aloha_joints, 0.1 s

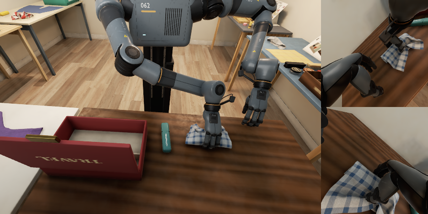R joints 66 -3 -97 73 31 -79 113, 472 208 18, -2 1 -100, 99 -12 -2, 52, tips 17 12 124, 27 81 125, 6 81 125, -16 81 121. L joints -39 84 2 129 53 -29 20, 410 371 89, -1 -1 -100, -94 35 1, 56, tips 17 -10 124, 27 -83 124, 6 -83 124, -16 -83 121. Torso joints 756. Base. Camera 852 -60 582, -72 7 -69, 7 100 3
[-0.673, 1.467, 0.028, 2.253, 0.916, -0.503, 0.351, 0.58, 0.017, -0.010, 0.124, 0.027, -0.083, 0.124, 0.006, -0.083, 0.124, -0.016, -0.083, 0.121, 1.154, -0.051, -1.691, 1.278, 0.532, -1.387, 1.981, 0.54, 0.017, 0.012, 0.124, 0.027, 0.081, 0.125, 0.006, 0.081, 0.125, -0.016, 0.081, 0.121, 0.756, 0.000, 0.000, 0.000]

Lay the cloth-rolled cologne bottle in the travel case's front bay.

[-0.673, 1.467, 0.028, 2.253, 0.916, -0.503, 0.351, 0.59, 0.017, -0.011, 0.124, 0.027, -0.083, 0.124, 0.006, -0.084, 0.124, -0.016, -0.083, 0.121, 1.154, -0.051, -1.691, 1.278, 0.533, -1.387, 1.980, 0.32, 0.017, 0.022, 0.124, 0.026, 0.068, 0.125, 0.006, 0.069, 0.125, -0.015, 0.069, 0.121, 0.756, 0.000, 0.000, 0.000]
